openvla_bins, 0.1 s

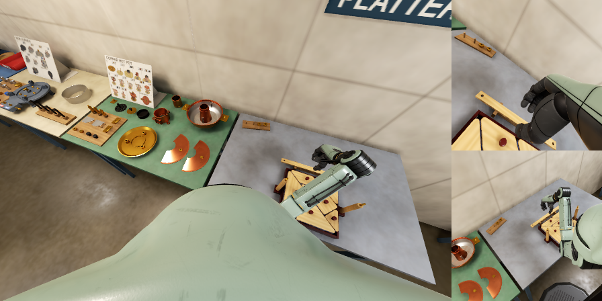R 451 63 748, -1 54 84, 36 -79 51, 36, tips 19 29 149, 31 83 150, 8 83 150, -13 49 79. Base. Camera 1656, 0 -54 -84

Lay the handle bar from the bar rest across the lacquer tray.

138 129 141 128 128 128 80 128 128 128 128 128 128 128 128 128 128 128 128 128 128 128
